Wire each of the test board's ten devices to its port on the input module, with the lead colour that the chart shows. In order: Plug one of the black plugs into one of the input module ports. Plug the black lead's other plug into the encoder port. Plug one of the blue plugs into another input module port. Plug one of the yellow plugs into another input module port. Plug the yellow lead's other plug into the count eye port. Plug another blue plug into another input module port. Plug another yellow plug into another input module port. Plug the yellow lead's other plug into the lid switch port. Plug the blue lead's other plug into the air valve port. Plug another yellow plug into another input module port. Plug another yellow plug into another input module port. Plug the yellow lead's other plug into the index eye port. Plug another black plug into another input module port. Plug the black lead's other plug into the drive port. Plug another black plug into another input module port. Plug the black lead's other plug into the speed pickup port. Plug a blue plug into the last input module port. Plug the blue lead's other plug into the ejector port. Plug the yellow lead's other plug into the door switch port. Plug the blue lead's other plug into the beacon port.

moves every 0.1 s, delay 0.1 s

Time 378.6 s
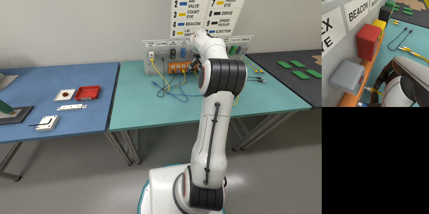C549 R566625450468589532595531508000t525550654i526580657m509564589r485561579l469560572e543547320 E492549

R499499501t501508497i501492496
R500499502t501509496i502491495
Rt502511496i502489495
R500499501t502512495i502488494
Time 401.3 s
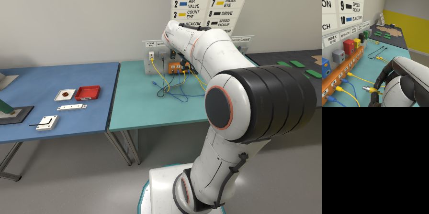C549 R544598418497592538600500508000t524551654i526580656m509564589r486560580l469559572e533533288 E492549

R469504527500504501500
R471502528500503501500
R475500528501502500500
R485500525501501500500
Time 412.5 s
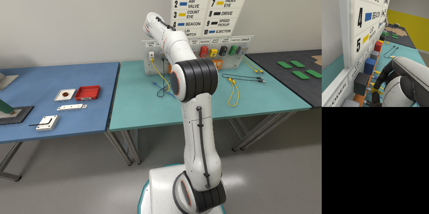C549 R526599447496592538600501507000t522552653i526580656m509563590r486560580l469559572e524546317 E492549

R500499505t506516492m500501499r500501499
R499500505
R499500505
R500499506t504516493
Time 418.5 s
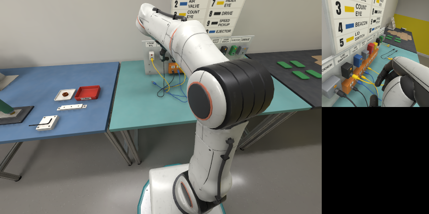C549 R517586417490592538597500526013t524543654i525591657m509562605r486557594l470555584e531532285 E492549

R469499469499492500500
R462506479498491500500
R458510486498492501500
R455512489499492501500
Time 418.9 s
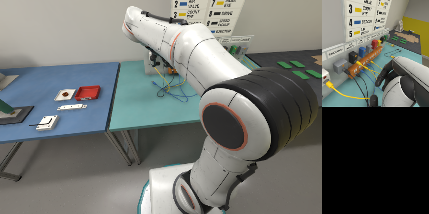C549 R500588407486592536593500537013t524543654i525591657m509562605r486557594l470555584e532531278 E492549

R456512490499492501500
R456512490499492501500
R458514490500492501500
R464523494500492501500
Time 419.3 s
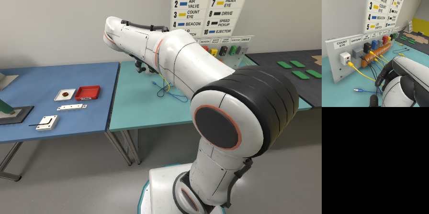C549 R481594402482593533588500548013t524543654i525591657m509562605r486557594l470555584e529531280 E492549

R473533500500493501500
R487541506500494501500
R497545510500495501500
R503545512500496501500
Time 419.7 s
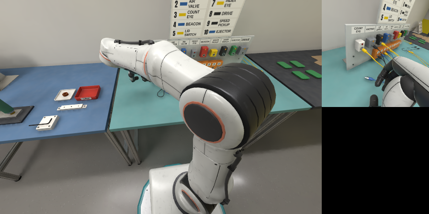C549 R473611404479593531583500556013t524543654i525591657m509562605r486557594l470555584e525532283 E492549

R507544513500497501500
R515538518500498501500
R522530522500498501500
R522517520
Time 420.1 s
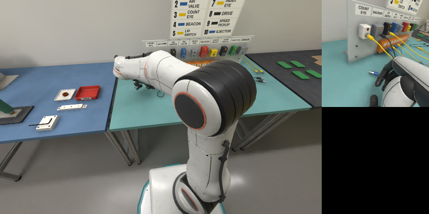C549 R478628412477593530581501559013t524543654i525591657m509562605r486557594l470555584e523534289 E492549

R518509514
R511502507
hold
hold
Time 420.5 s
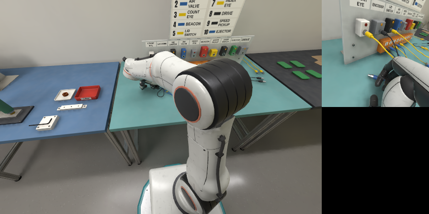C549 R482630415477593530580501559013t524543654i525591657m509562605r486557594l470555584e524534291 E492549

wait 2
R501499500
R504499503
R507499506
R510499509
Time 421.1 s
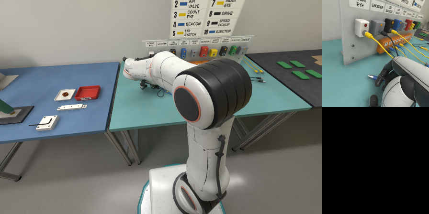C549 R483630417477593530581501559013t524543654i525591657m509562605r486557594l470555584e524535291 E492549

R511499511
R512499511501499500500
R512498511
R512497511
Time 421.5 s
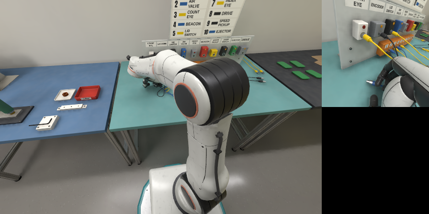C549 R488630422477592530580501560013t524543654i525591657m509562605r486557594l470555584e524535293 E492549

R511498511
R510503508500500499500
R509508505
R506509503i500499500
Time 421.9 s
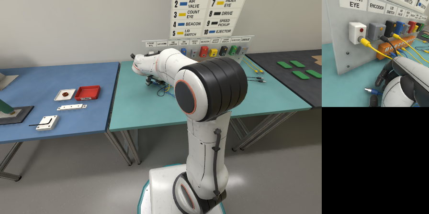C549 R492631426477593530580500560013t524543654i525591657m509562605r486557594l470555584e524536296 E492549

R503507501
R502503500i499499500
hold
hold
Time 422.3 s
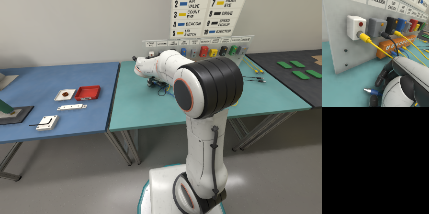C549 R493634427478593530580500560012t524543654i525590657m509562605r486557594l470555584e524536297 E492549

hold
hold
hold
hold
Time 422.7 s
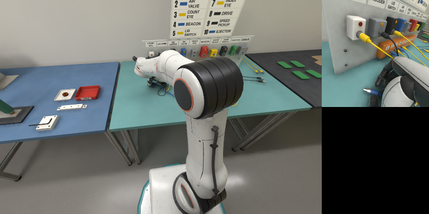C549 R493634427478593530580500560012t524543654i525590657m509562605r486557594l470555584e524536297 E492549

hold
R500499499
R499500498
hold
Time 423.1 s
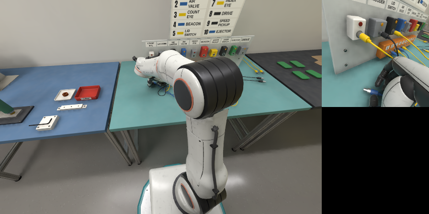C549 R493634427478593530580500560012t524543654i525590657m509562605r486557594l470555584e524536297 E492549

R500500498
R500501498
R500501499i500500499
R500501499
